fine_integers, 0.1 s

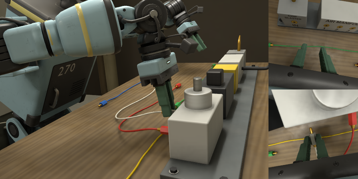R 613 -281 58, 17 0 -98, 0 -100 0, 14. L 559 296 117, 57 -8 -82, -14 -99 0, 31. Base. Camera 804 -784 263, -46 84 -27, 89 45 -9
61350,-28111,5765,31280,-54,2733,1440,55878,29590,11692,29508,-2078,9250,3070,0,0,0

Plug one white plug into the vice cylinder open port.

61491,-28102,5765,31282,-72,2736,39,55880,29591,11686,29507,-2077,9248,3070,19,-1,4
